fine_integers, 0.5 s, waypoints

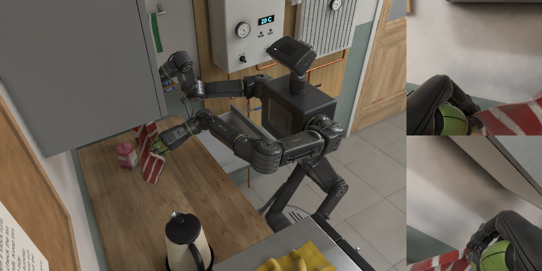R 624 -193 1362, 50 -8 -86, 85 -13 50, 0, tips 17 46 121, 20 59 125, 5 56 123, -12 53 122, -28 55 109. L 639 -62 1236, 66 -45 -60, -73 -55 -40, 0, tips 14 -42 125, 21 -50 126, 5 -49 125, -13 -47 122, -28 -49 109. Base. Camera 798 879 2002, -28 -73 -62, -90 43 -9
62362,-19348,136156,20476,17557,4683,0,1650,4601,12107,2008,5868,12496,451,5570,12320,-1240,5319,12162,-2787,5517,10898,63901,-6229,123632,23616,-14710,13840,0,1434,-4165,12474,2145,-5002,12556,499,-4909,12520,-1272,-4714,12198,-2767,-4885,10912,0,0,0

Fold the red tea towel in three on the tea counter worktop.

63658,-17868,133756,19631,19316,4842,0,1779,6084,11395,1974,4528,11979,388,5345,12195,-1241,5316,12164,-2794,5510,10899,64646,-1509,126220,23690,-19401,12746,0,1913,-7365,10859,1913,-3147,11712,476,-4066,12099,-1273,-4745,12184,-2752,-4953,10909,0,-1,1
